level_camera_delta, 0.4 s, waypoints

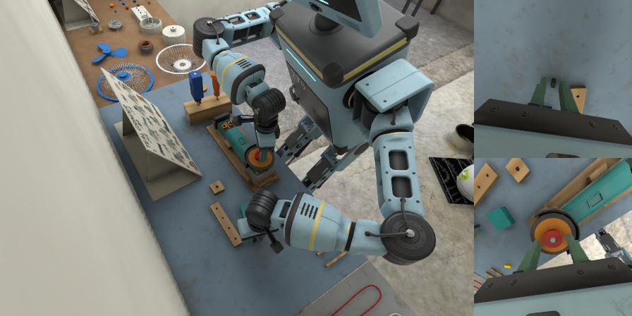R 100 725 560, 0 100 0, -11 0 99, 50. L 80 837 308, 0 100 -1, -96 0 -29, 25. Base. Camera 861, 2 81 59, 100 -3 0

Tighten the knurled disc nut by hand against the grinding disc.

R500506500500500500500 L500500500
